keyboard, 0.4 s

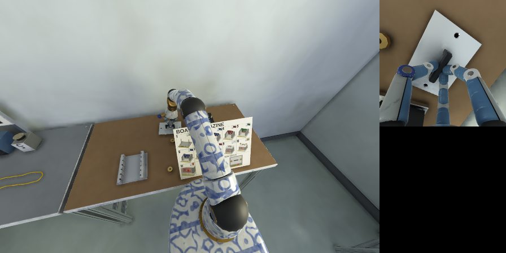R -144 701 637, -20 98 -2, -12 0 99, 7, tips 0 -18 146, 4 6 144, -7 6 143. Base. Camera 1595, 0 75 66, 100 0 0

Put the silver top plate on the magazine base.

> d15 r69 x3 index 1 -1 1
